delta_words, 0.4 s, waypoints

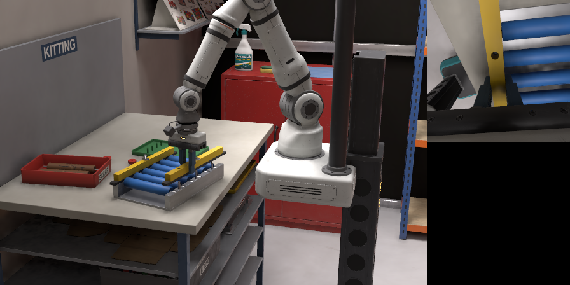R -83 681 1871, -1 100 0, -87 0 50, 20. Base. Camera 780, 0 30 95, 100 0 0

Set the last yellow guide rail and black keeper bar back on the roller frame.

R down 10 away 1 tipaway 0 close 11 B500500500
